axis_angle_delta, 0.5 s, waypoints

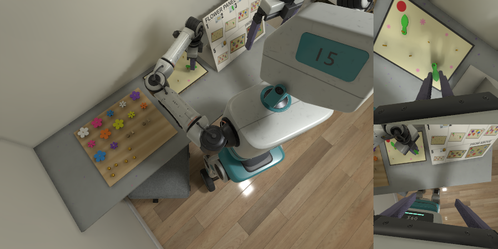R 290 -94 373, 0 0 -100, 0 -100 0, 128. L 516 88 60, -1 1 -100, 84 -55 -1, 22. Base. Camera -86 390 930, 33 -13 -94, -43 -90 -2

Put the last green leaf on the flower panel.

right position: 0.0 0.1 0.0
left position: 0.5 -0.5 -0.9; rotation: -0.36 -0.30 -0.88 1.4; gripper: 1.3
base: 0.0 0.0 0.0
